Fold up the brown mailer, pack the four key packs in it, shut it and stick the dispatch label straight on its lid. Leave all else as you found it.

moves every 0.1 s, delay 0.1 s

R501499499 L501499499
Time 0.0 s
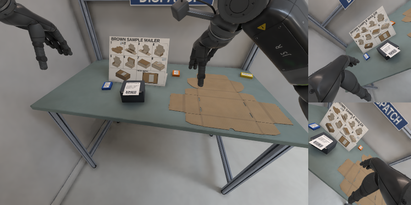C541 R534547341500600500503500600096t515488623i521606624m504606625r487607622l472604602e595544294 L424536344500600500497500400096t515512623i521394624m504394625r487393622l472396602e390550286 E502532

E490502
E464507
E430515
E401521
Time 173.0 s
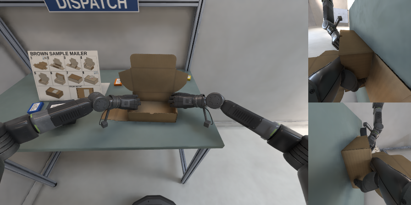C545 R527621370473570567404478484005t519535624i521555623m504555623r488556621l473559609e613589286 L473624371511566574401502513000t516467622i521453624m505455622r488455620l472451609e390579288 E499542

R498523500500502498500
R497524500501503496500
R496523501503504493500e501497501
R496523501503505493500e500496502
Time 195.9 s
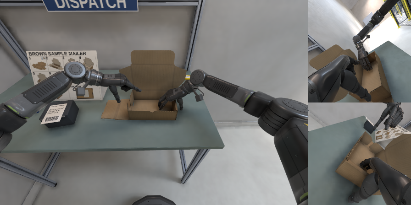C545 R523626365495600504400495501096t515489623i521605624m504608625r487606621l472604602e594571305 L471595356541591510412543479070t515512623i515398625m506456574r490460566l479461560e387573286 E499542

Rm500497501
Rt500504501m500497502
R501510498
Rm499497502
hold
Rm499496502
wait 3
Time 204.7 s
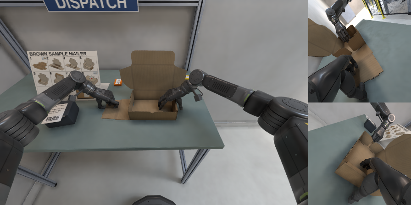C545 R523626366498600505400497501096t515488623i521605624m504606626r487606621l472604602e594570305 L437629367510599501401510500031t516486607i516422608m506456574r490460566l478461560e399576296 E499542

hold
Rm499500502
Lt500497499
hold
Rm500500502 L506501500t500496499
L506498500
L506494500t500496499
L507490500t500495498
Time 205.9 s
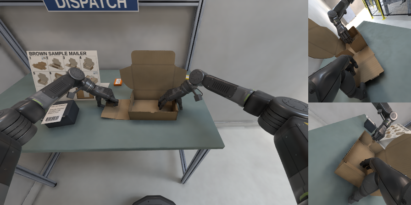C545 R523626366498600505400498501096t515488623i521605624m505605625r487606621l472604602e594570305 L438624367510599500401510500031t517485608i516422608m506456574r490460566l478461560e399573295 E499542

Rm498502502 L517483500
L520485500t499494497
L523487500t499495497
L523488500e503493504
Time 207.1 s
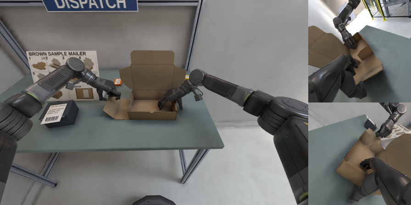C545 R523626366498600504400498501096t515488623i521605624m504608625r487606621l472604602e593570305 L440614366511599500401511500028t516483606i516422608m506456574r490460566l478461560e397570295 E499542

L482539501t500501500
Rm499497502 L496534501
R501514498 L508521500e504506502
L512509500
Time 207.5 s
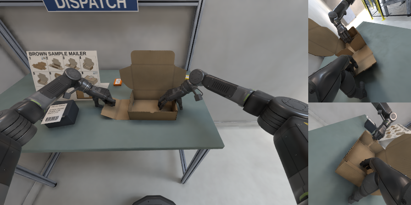C545 R523626366498600504400498501096t515488623i521605624m504607625r487606621l472604602e594570305 L434627366511599500401511500029t516484607i516422608m506456574r490460566l478461560e399576295 E499542

L512503500
L511502500
L510491500500500499500
Rm499497502 L511472500500500496500i499499500
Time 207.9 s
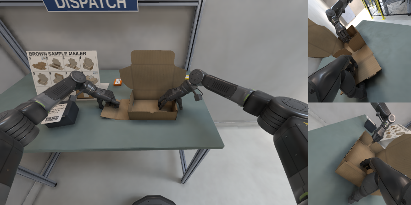C545 R523626366498600504400498501096t515488623i521605624m504607625r487606621l472604602e593570305 L439629366511599500401511500029t516484607i516423608m506456574r490460566l478461560e399576295 E499542

L514457501500500492500
L518454500500500490500
L523459500499500488500
L527465500499500487500e502496503
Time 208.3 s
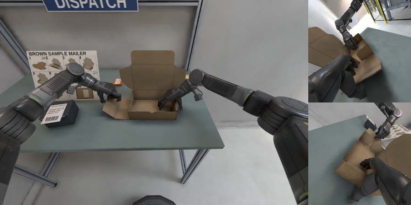C545 R523626366498600504400498501096t515488623i521605624m504607625r487606621l472604602e593570305 L446613366522598500402522500030t516484607i516422608m506456574r490460566l478461560e398572295 E499542

L530467500500500486500t499507508i499495508e502496503
Rm500498503 L529468500500500487500t499509510i499494509
L528473500500500489500i500496505
L528484500499500492500t498506508i500494509
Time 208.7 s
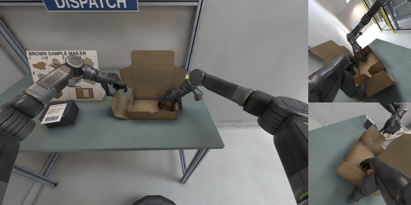C545 R523626366498600504400498501096t515488623i521605624m504606625r487606621l472604602e593570305 L458600366538592500408538500040t515491614i515417615m506456574r490460566l478461560e399571296 E499542

L529493500499500495500t497502505i500496507
L529498500500500498500t499503506i501495507
L529499501t500498504i501498503
Rm499497502 L528498501t501499503i500493502
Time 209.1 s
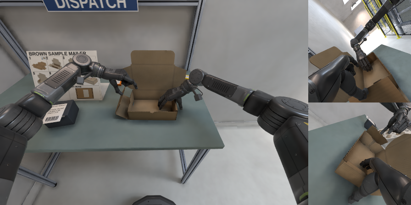C545 R523625366497600505400497501096t515488623i521605624m504607625r487606621l472604602e593570305 L470595366545589499411545500051t514499622i515410624m506456574r490460566l478461560e402573298 E499542

L528499500500500501500t497504501i500492501
L527502500500500503500t499509499i500488498e511496507
L525505500500500504500t501509499i500492498e511494507
L520506500500500506500t502506499
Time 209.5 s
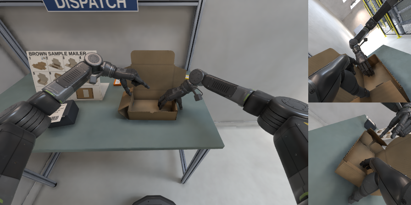C545 R523625366497600505400497501096t515488623i521605624m504607625r487606621l472604602e593570305 L482595366543590499410543500063t514506624i515399625m506456574r490460566l478461560e407572301 E499542

L517509500501500506500t501503499
L513511500501500505500
L509510500500500503500t501499500
Rm499497502 Lt501498501
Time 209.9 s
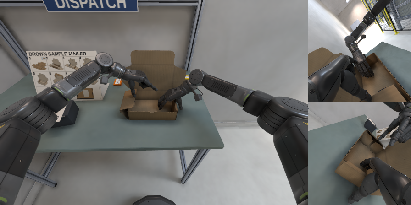C545 R523626366497600505400497501096t515488623i521605624m504607625r487606621l472604602e593570305 L489599366536593500407536501073t515513622i515395624m506456574r490460566l478461560e411571304 E499542

Lt501497501
L499500501500500500500t501496501
Lt500496501
hold
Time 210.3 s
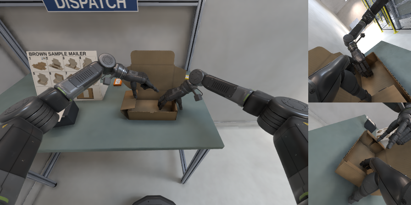C545 R523626366497600505400497501096t515488623i521605624m504607625r487606621l472604602e593570305 L490600366534594500406534500071t516512623i515395624m506456574r490460566l478461560e412571304 E499542

hold
Lt500497500
Rm499496502
hold
L495499500500500500500t500497501
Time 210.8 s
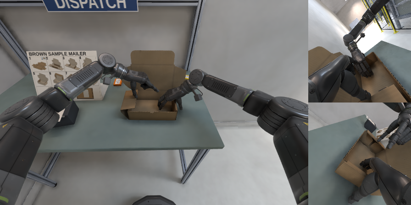C545 R523626366497600504400497501096t515488623i521605624m504607625r487606621l472604602e593570305 L490600366534594500406534500069t516510623i515395624m506456574r490460566l478461560e412571304 E499542

L485496500500500501500t500497501
L473492501500500502500
L463490501500501503500t500499500
L458489501500501503500t500500499e483489493
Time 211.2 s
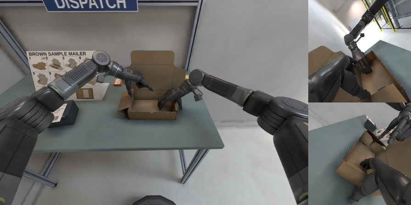C545 R523626366497600504400497501096t515488623i521605624m504607625r487606621l472604602e593570305 L482598366532595500405532501066t516507624i515395624m506456574r490460566l478461560e409570303 E499542

L454488501500501503500e482488492
L454488501500501503500e484489493
L453488501500501504500e486489493
L454489501500501504500t500502501e489489495
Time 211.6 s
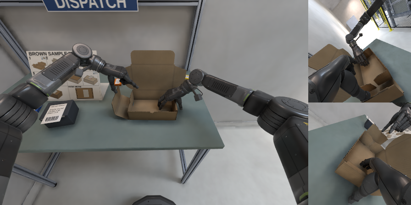C545 R523625365497600504400497501096t515488623i521605624m504607625r487606621l472604602e593570305 L460592366527596500404527502067t516508623i515395624m506456574r490460566l478461560e401564299 E499542

L456489501500501504500t500503501e491489495
L460491500499501503500e494490497
L467492500500501503500t500502500
L475494501
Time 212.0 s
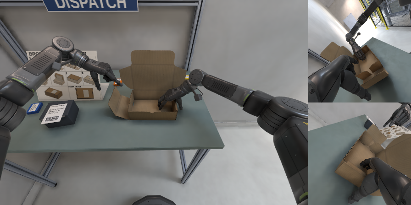C545 R523626366498600504400498501096t515488623i521605624m504606625r487606621l472604602e593570305 L445589366523597499403523503070t515511623i515395624m506456574r490460566l478461560e398561297 E499542

L488497501
L497499501499500501500
hold
hold
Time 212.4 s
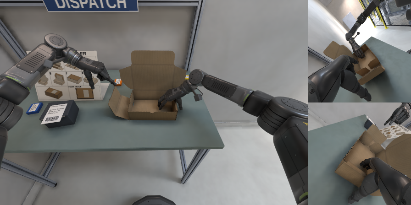C545 R523626366498600504400498501096t515488623i521605624m504606625r487606621l472604602e593570305 L440588366521598499402521503071t515512623i515395624m506456574r490460566l478461560e397559297 E499542

Rm499496503
Li501500500m500500507r500500503
Li503499500m499490530r499501519l502503509
Li505499500m498462546r498480547l500495534
Li505498500m498441539r496446550l496465547
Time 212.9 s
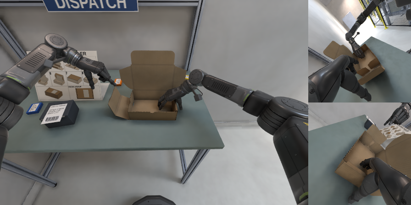C545 R523626366497600505400497501096t515488623i521605624m504606625r487606621l472604602e593570305 L440588366521598499402521503077t515512623i518395624m505445608r489459591l481464574e398559297 E499542

Lm499450518r499442532l490437531
Li501500500m500477502r500460507l493447508
Lm500491499r500480498l498470493
Lr500490498l501489495
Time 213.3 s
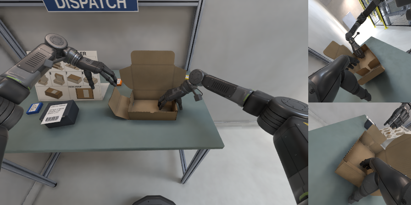C545 R523626366497600505400497501096t515488623i521605624m504606625r487606621l472604602e593570305 L440588366521598499402521503096t515512623i521396625m504396625r488399622l471401605e398559297 E499542

Rm500497502 Ll501494497
Lr500498500
hold
L498502500t500492501i500504500m500505500r500505500l500503502
L492506500t500486501i500510500m500510500r500511500l500507504
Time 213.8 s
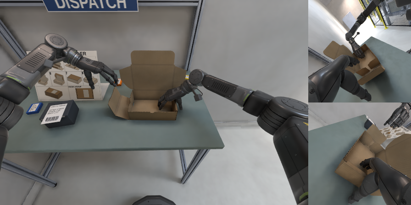C545 R523626366497600505400497501096t515488623i521605624m504606625r487606621l472604602e593570305 L440588366521598499402521503096t515511623i521396625m504394625r488393622l472396602e398559297 E499542

L485511501500500499500t500485501i500510500m500512500r500512500l500509504
L480516501500500498500t500488500i500507499m500512500r500512500l500509504
L478522501500500498500t499488500i500508499m500512500r500512500l500508503
L479528501500500497500t499487500i500511500m500512500r500512500l500509502
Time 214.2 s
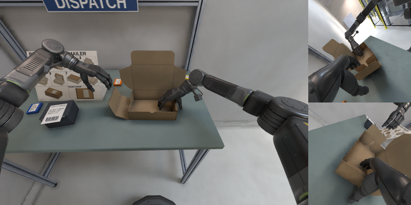C545 R523626366497600505400497501096t515488623i521605624m504606625r487606621l472604602e593570305 L433593366523597499403523503070t515494624i521409625m504409625r488409622l472407607e397561296 E499542

Rm499497503 L485533501500501496500t500487500i500512500m500512500r500512500l501512501
L496538501500500496500t500490500i500512500m500512500r500512500l500513500
L508538501500500495500t500501500i500501500m500501500r500505500l500506500
L517533500499500494500t501492498i500505499m500502499r500504500l500505500e506518501
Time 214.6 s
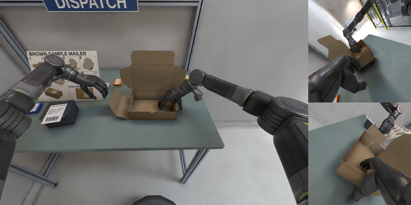C545 R523626366497600505400497501096t515488623i521605624m504606626r487606621l472604602e593570305 L429608366528596499404528504040t515479625i521424625m504424625r488425622l472422609e398568296 E499542

Rm499497502 L522525500499500494500t500498500i500504500m500504500r500503500l500504500
L523517500500500495500m500505500
L522509501500500495500i500503501m500504501
L519499500500500495500t501490498i500505499m500501499
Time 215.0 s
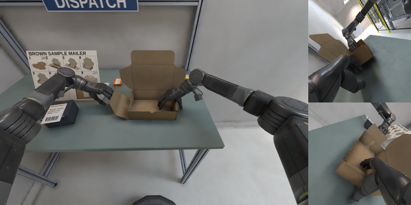C545 R523625366497600505400497501096t515488623i521605624m504606626r487606621l472604602e593570305 L438617366536593498407536504035t515478624i521427625m504427625r488428622l472426609e400575296 E499542

L517491500500500495500t501500500i500501500m500501500
L515487500500500494500t500502500
L515487500500500493500
Rm499497501 L516489500500500493500
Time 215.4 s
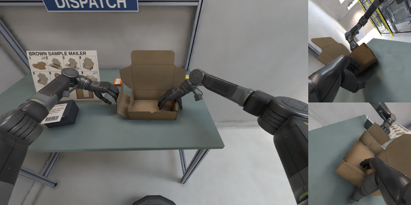C545 R523625366497600505400497501096t515488623i521605624m504606626r487606621l472604602e593570305 L445614366544590498410544504032t515476624i521429625m504430625r488428622l472426609e401577296 E499542

L517491501499500493500
L517493500499500493500
L518493500499500493500m500498501
L519495500500500493500e503504500
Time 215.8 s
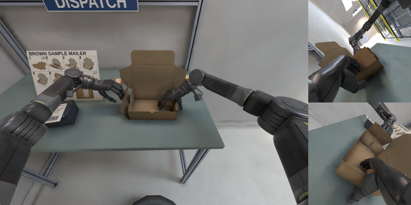C545 R523626365498600504400498501096t515488623i521605624m504606624r487606621l472604602e593570305 L453610366553585498415553503032t515477624i521430625m504429625r488428622l472426609e402579296 E499542

Rm499498503 L520497500500500493500e504505501
L518500500500500493500i500498500e505507500
L517502500499500493500
L516502500499500495500i501500500
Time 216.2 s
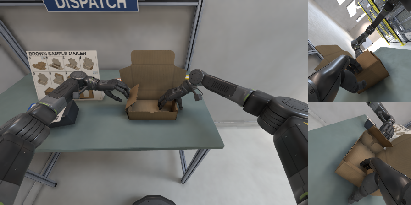C545 R523626366498600504400498501096t515488623i521605624m504607625r487606621l472604602e593570305 L461608366562578498422563503033t515477624i521428625m504429625r488428622l472426609e405582297 E499542

L515502500500500499500t500499500i500501500m500501500r500502500l500502500
L515502500501500504500t500494499i500503499m500500501
L514504500500500509500t501488498i499506499m500501500r500503500l500503500
L511505500500500513500t501481495i500510498m500504499r500505500l500505500
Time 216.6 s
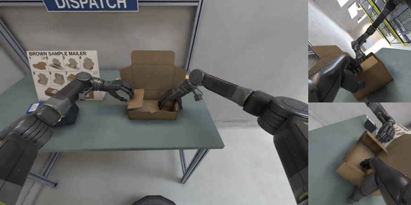C545 R523626366498600505400498501096t515488623i521605624m504606625r487606621l472604602e594570305 L467609366561579498421561503028t515474624i521431625m504431625r488430622l472428609e406583297 E499542

L508505500500500512500t501492498i500505499m500502500
L503503500500500507500t500501500i500501500r500504500l500504500
L502503500500500503500t500502501i500499501r500503500
Rm500497502 Ll501502500
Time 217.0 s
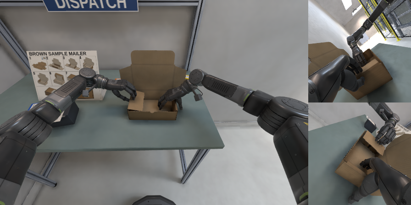C545 R523626366498600505400498501096t515488623i521605624m504606625r487606621l472604602e593570305 L469610366551586498414551503018t516467622i521435624m504433624r488436622l472434609e405580298 E499542

hold
L501503501501500502500t500499500i500501500m500501500r500501500l500502500
L502503502504499504500t500500501
L503504502506498506500t500501501i500499500m500501501r500501500
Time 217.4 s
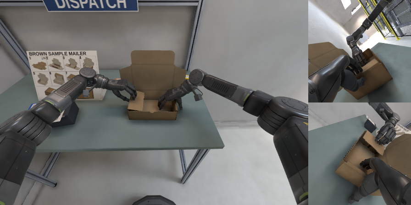C545 R523626366498600505400498501096t515488623i521605624m504606625r487606621l472604602e593570305 L469610366549587499413549504019t516468623i521435625m504433624r488437622l472436609e405580298 E499542

L503505503507497508500t499502501m500500501
L503506503508497508500t499502500
L502507504509498506500e492496496
L501508504509499505500t499501500
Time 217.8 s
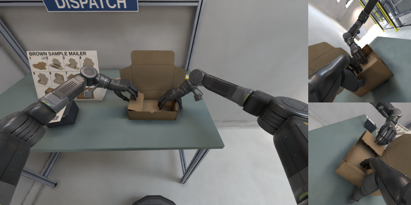C545 R523626366498600505400498501096t515488623i521605624m504607625r487606621l472604602e593570306 L470611367541591511409540505024t516472624i521433625m504433625r488438622l472436609e402579296 E499542

L501508504510499505500
L500509504510499505500i500500501
L500508504509498506500t500499500i500501500
L501507504508498506500t501500500i500500499m500499500r500499500l500499500
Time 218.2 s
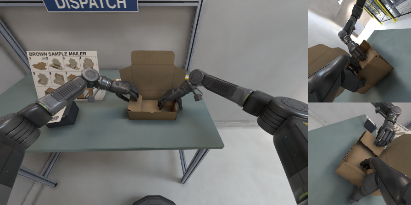C545 R523626366498600505400498501096t515488623i521605624m504607625r487606621l472604602e593570306 L470613369534591523406533509026t516474624i521431626m504433625r488438622l472436609e399578295 E499542

L501507504509498506500t500501500i500500499m500498500r500498500l500498500
L500508505510498507500
L501510505513497508500
Rm500497503 L501511506516496508500
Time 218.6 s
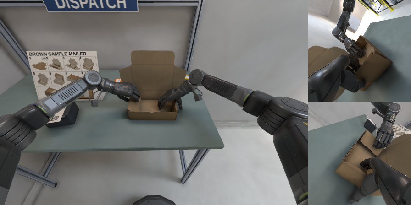C545 R523626366498600505400498501096t515488623i521605624m504607625r487606621l472604602e593570305 L470616371525590537403523510029t516475624i521430625m504431625r488436622l472434609e397578293 E499542

L501512505517496507500
L500511505516496505500t500498499e491501493
Rm500496502 L499511505515497504500i500502500
L498508505513499502500t499499500i500498501m500504500r500499500l501499500
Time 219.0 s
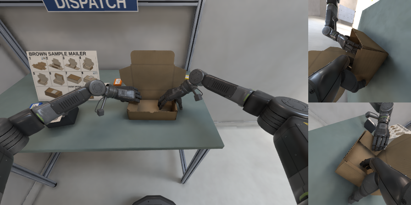C545 R523625366497600505400497501096t515488623i521605624m504607626r487606621l472604602e593570305 L470620374513579560401510508029t516474624i521429625m504431625r488436622l472434609e392578289 E499542

L497506504508501499500t500492499i500504500m500503499
L496504504504503497500t501481495i500511498m500505498l500499500
L495503504502504496500t503471490i499516496m500507497
L495501504502505495500t503475491i499516496m500508497
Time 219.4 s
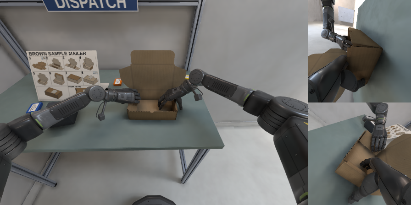C545 R523625366498600505400497501096t515488623i521605624m504607625r487606621l472604602e593570306 L470621375518573566402513513022t515468623i521429625m504433625r488435622l472433609e392582287 E499542

L496500503502505494500t503476491i499517495m500509497r500502500l500501500
L496500503501505494500
Rm500494502 L496500502501506494500i499515496
Rm500492502 L496500501501506494500i499514496l500501500
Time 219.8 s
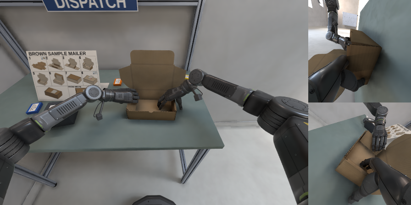C545 R523626366498600505400497501096t515488623i521605624m504610625r487606621l472604602e593570305 L469621375525571566403518517020t516469623i521432625m504435624r488437622l472434609e392585286 E499542

Rm500492503 L497501501501505494500
Rm500491503 L498502501501504496500
hold
Rm500490503
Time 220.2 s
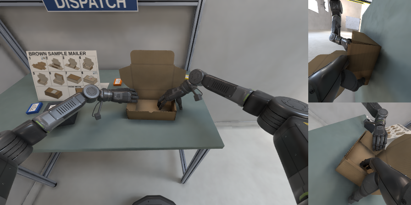C545 R523626366498600504400498501096t515488623i521605624m504609625r487606621l472604602e593570305 L469621375530570565405522521019t517468623i520432625m504435625r488437622l472435609e393587286 E499542

Lt500476491
Rm501489503
Rm501488503 L498503501502503498500
L496505503502504497500
L495507504502504498500
Rm501487504 L495509504502503499500
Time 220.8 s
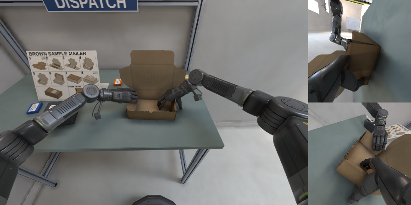C545 R522626366498600505400498501096t515488623i521605624m504609624r487606621l472604602e593570306 L468621376531570564405523522019t516468623i520432625m504435625r488437622l472435609e393588286 E499542

L496511504502501500500
Rm501486504 L496513503502500502500t502476490i500513496m501506498
Rm502486503 L497514503502498504500
Rm502486503 L498514503503497505500e498496500
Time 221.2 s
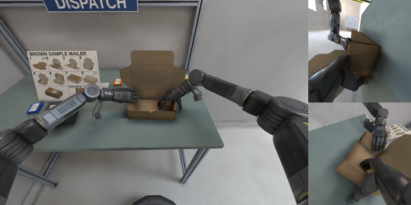C545 R522625366498600505400498501096t515488623i521605624m503608625r487606621l472604602e593570306 L468621376527572564404519519016t516466623i521433625m504436625r488437622l472435609e393587287 E499542

Rm502486503 L499515503503497506500t502477491i500513496m500508498r500502500l500502500
Rm502486503 L501516503503496506500i500512497
Rm502486502 L502516502504496506500t502479491i499511497m500506498r500503500l500503500
L503515502504497505500t503480492i499508498m500505499r500503500l500503500
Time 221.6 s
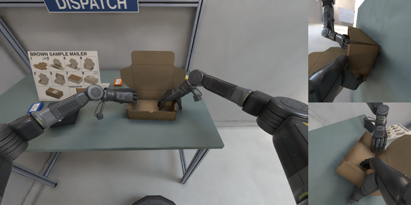C545 R523626366498600505400498501096t515488623i521605624m503607625r487606621l472604602e593570307 L468622377515574566401511511004t515460621i521441623m504440624r488439622l472436609e392582289 E499542

Rm503487502 L503514502503498504500m500506498r500504499
Lt504480492i500510497m500507498r500505498
Lt504479491l501502500
Lm500507497
